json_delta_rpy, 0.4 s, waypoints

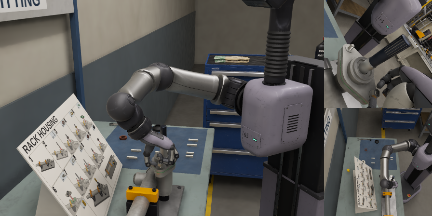R 441 28 140, 0 0 -100, -95 32 0, 12, tips 14 22 91, 14 57 92, 5 37 62, -8 34 55. Base. Camera 782 759 572, -41 -86 -31, -90 43 -1

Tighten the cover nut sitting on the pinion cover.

{"arm": {"position": {"x": 0.0, "y": -0.1, "z": -1.6}, "rotation": {"roll": 0.0, "pitch": 0.0, "yaw": 0.1}, "grip": 0.08, "thumb": {"thumb_x": 0.0, "thumb_y": 2.4, "thumb_z": -0.8}, "index": {"index_x": 0.3, "index_y": -5.0, "index_z": -0.4}, "middle": {"middle_x": 0.0, "middle_y": 0.0, "middle_z": -0.3}, "ring": {"ring_x": 0.0, "ring_y": 0.5, "ring_z": -0.8}}, "base": {"forward": 0.0, "left": 0.1, "turn_left": 0.0}}
